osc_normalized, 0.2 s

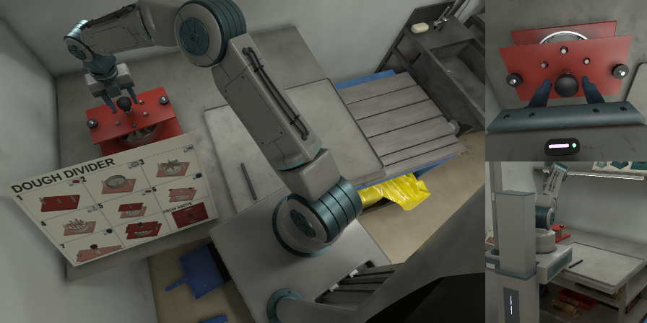R 639 263 147, 0 0 -100, -11 -99 0, 56. Base. Camera 18 224 809, 36 -24 -90, -51 -86 2

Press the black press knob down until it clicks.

[-0.003, 0.006, 0.055, 0.000, 0.000, 0.000, -0.02, 0.000, 0.000, 0.000]
